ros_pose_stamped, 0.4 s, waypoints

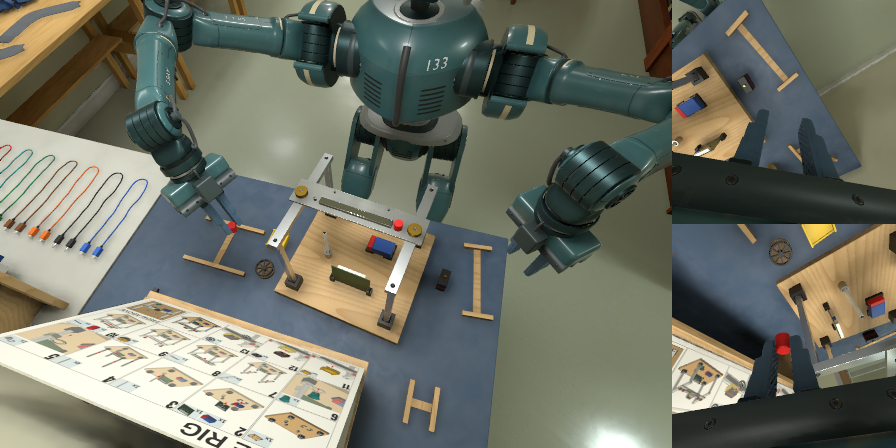R 523 -226 242, 17 39 -90, -92 39 -1, 15. L 450 278 262, 0 0 -100, 73 69 0, 33. Base. Camera 775 105 805, -47 -22 -86, -32 94 -6
right_pose: {position: {x: 0.5227, y: -0.2259, z: 0.2417}, orientation: {x: -0.540, y: 0.812, z: 0.120, w: 0.186}}
right_gripper: {position: 0.0147}
left_pose: {position: {x: 0.4499, y: 0.2782, z: 0.2618}, orientation: {x: 0.395, y: 0.919, z: 0.001, w: 0.001}}
left_gripper: {position: 0.0328}
base: {forward: 0.0000, left: 0.0000, turn_left: 0.000}

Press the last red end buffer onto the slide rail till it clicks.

right_pose: {position: {x: 0.4552, y: -0.1333, z: 0.2742}, orientation: {x: -0.622, y: 0.747, z: 0.151, w: 0.179}}
right_gripper: {position: 0.0005}
left_pose: {position: {x: 0.4500, y: 0.2782, z: 0.2619}, orientation: {x: 0.395, y: 0.919, z: 0.001, w: 0.002}}
